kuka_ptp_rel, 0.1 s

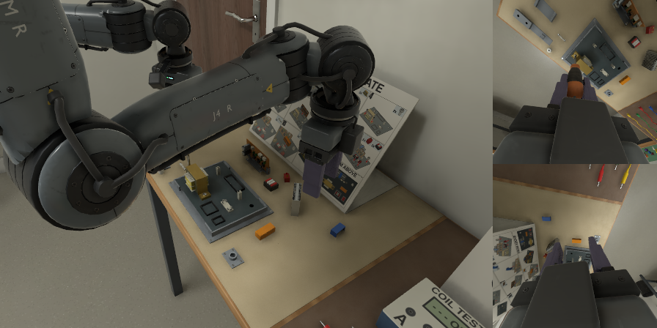R joints -2 8 -12 100 48 -100 36, 399 -270 233, 0 0 -100, -94 -33 0, 52. L joints -11 7 -34 105 12 -93 54, 307 80 202, -1 0 -100, 52 -86 0, 28. Torso joints 783. Base. Camera 47 -577 630, 43 65 -63, 84 -55 0

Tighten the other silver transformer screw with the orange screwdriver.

L: PTP_REL {A1 -0.32, A2 -0.02, A3 0.92, A4 0.21, A5 -3.99, A6 0.15, A7 -6.12}
L: GRIP(0.0)
